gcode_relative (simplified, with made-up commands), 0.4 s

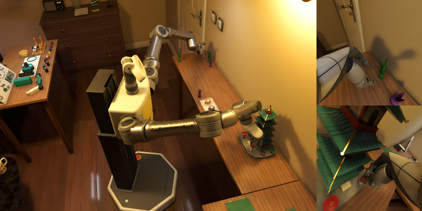R 725 -47 870, 0 0 -100, 79 -62 0, 2, tips 17 40 134, 26 59 136, 7 58 135, -11 47 60. L 425 901 843, 50 7 -87, 15 -99 0, 24, tips 14 -22 134, 16 -78 135, 7 -47 80, -11 -43 72. Base. Camera 424 -972 1995, -17 71 -68, 98 16 -8

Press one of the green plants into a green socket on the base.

T1 G91 G1 X0.0 Y0.0 Z0.0 A0.0 B0.0 C0.0 S0.4
T2 G91 G1 X-0.1 Y-1.3 Z0.6 A0.0 B0.0 C0.0 S23.8
